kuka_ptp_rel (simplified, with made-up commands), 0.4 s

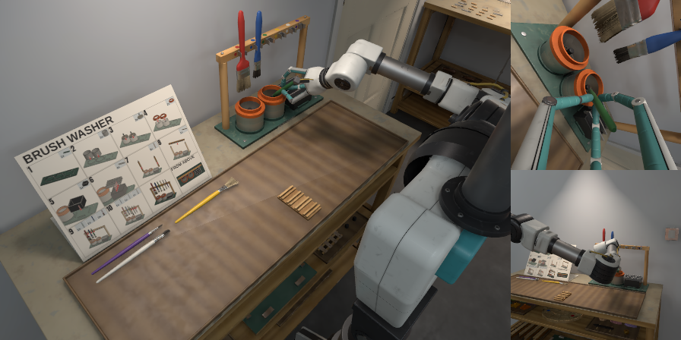R joints 12 66 -8 105 -138 50 -100, 656 -451 138, 80 -9 -59, 30 -79 53, 10, tips 0 -12 198, 10 6 198, -10 6 199. Torso joints 384. Base. Camera -30 386 851, 49 -50 -72, -70 -71 2

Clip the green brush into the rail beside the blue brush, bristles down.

PTP_REL {A1 1.16, A2 0.05, A3 -0.44, A4 -0.10, A5 0.91, A6 1.32, A7 -0.57}
GRIP(0.0)
